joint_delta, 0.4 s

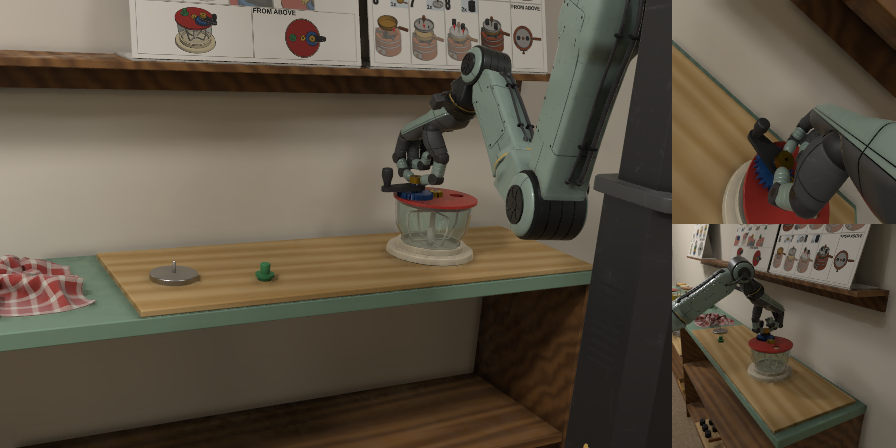R joints 14 10 116 15 -92 -20, 592 -57 971, 0 0 -100, 98 18 0, 11, tips 22 34 128, 24 77 130, 8 52 87, -13 48 78. Torso joints 711. Camera -775 794 1303, 86 -43 -25, -43 -90 7

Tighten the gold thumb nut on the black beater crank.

R394478527228506862489t501507498i501492498m500500494r500500495
